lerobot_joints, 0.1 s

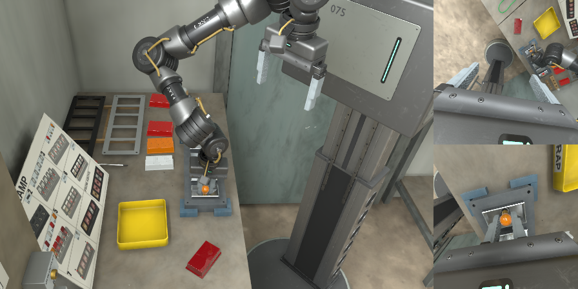R joints 49 38 -101 112 -69 -45 110, 301 -257 59, 1 -6 -100, 76 -65 5, 23. L joints 137 -4 -97 118 -55 36 -139, 314 -39 541, 0 0 -100, 0 -100 0, 110. Torso joints 944. Base. Camera 890 315 967, -55 -51 -66, -71 70 6
{"right_j1.pos": 49.2, "right_j2.pos": 38.1, "right_j3.pos": -101.1, "right_j4.pos": 111.5, "right_j5.pos": -68.9, "right_j6.pos": -44.6, "right_j7.pos": 110.4, "right_grip.pos": 21, "left_j1.pos": 137.5, "left_j2.pos": -4.3, "left_j3.pos": -97.1, "left_j4.pos": 118.1, "left_j5.pos": -54.8, "left_j6.pos": 35.7, "left_j7.pos": -139.0, "left_grip.pos": 100, "t1.pos": 944.4, "forward.pos": 0.0, "left.pos": 0.0, "turn_left.pos": 0.0}

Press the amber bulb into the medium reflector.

{"right_j1.pos": 48.7, "right_j2.pos": 38.0, "right_j3.pos": -101.1, "right_j4.pos": 110.8, "right_j5.pos": -68.1, "right_j6.pos": -44.8, "right_j7.pos": 109.4, "right_grip.pos": 14, "left_j1.pos": 137.4, "left_j2.pos": -4.3, "left_j3.pos": -97.1, "left_j4.pos": 118.1, "left_j5.pos": -54.8, "left_j6.pos": 35.7, "left_j7.pos": -139.0, "left_grip.pos": 100, "t1.pos": 944.4, "forward.pos": 0.0, "left.pos": -0.1, "turn_left.pos": 0.0}
